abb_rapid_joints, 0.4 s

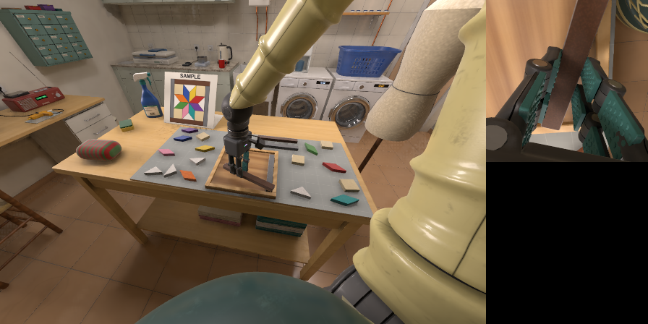R joints 165 12 12 131 -24 -38 -6, 533 -182 950, 1 -1 -100, -57 82 -1, 23. Torso joints 505. Base. Head -22 41. Camera 128 -32 1361, 70 -28 -66, -38 -93 0
MoveAbsJ [164.9,11.8,12.4,131.2,-24.4,-38.4,-5.8], vmax, fine, tool0;
g_MoveTo 22.8;
Set_torso [505.1];
Set_base [0.0,0.0,0.0];
Set_head [-22.2,41.3];

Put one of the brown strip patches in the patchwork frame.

MoveAbsJ [162.0,13.0,18.2,131.3,-29.1,-38.3,-14.5], vmax, fine, tool0;
g_MoveTo 18.0;
Set_base [0.2,0.0,0.0];
